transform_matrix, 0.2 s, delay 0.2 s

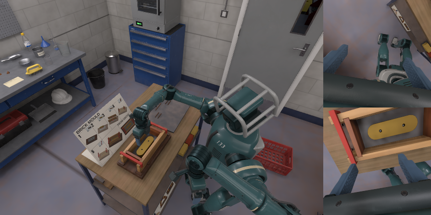R 508 -111 232, 0 0 -100, -60 -80 0, 80. L 320 266 403, 0 0 -100, 0 -100 0, 110. Base. Camera 474 570 1135, -8 -72 -69, -99 11 0
right matrix: 0.802 -0.598 0.000 0.508 -0.598 -0.802 0.003 -0.111 -0.002 -0.003 -1.000 0.232; gripper: 0.080
left matrix: 1.000 0.000 0.000 0.320 0.000 -1.000 0.000 0.266 0.000 0.000 -1.000 0.403; gripper: 0.110
base: 0.000 0.000 0.000

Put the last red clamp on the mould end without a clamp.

done
